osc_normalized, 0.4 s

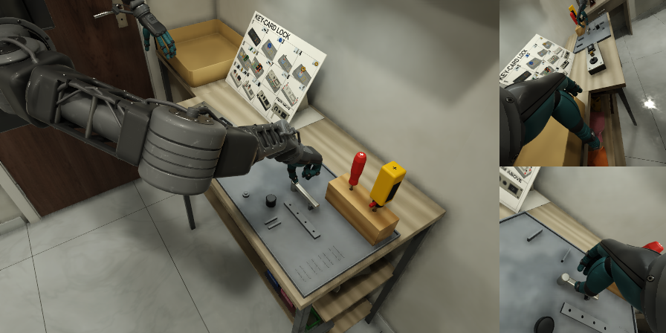R 558 -387 82, 0 0 -100, 100 -1 0, 22, tips 15 29 124, 23 66 125, 6 66 125, -10 40 66. L 453 394 149, 0 0 -100, -42 91 0, 96, tips 15 12 123, 21 -106 124, 4 -106 125, -13 -107 122. Base. Camera 93 -871 783, 37 60 -71, 85 -53 -1

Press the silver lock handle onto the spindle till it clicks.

[0.003, 0.007, -0.213, 0.000, 0.000, 0.000, 0.54, 0.000, 0.000, 0.000, 0.000, 0.000, 0.000, 0.000, 0.000, 0.000, 0.000, 0.000, 0.000, 0.000, 0.000, 0.000, 0.000, 0.000, 0.000, -1.00, 0.000, 0.000, 0.000, 0.000, 0.000, 0.000, 0.000, 0.000, 0.000, 0.000, 0.000, 0.000, 0.000, 0.000, 0.000]
